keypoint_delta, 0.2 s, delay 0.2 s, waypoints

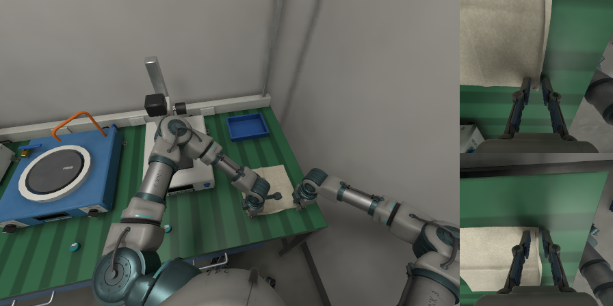R 289 811 310, 1 100 0, 19 0 -98, 22. L 89 812 274, -1 100 -1, 20 -1 -98, 22. Base. Camera 1636, 0 81 58, 100 0 0

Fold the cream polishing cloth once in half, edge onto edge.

R501506500497500500498501500 L498507500501500500502500500 B500500500
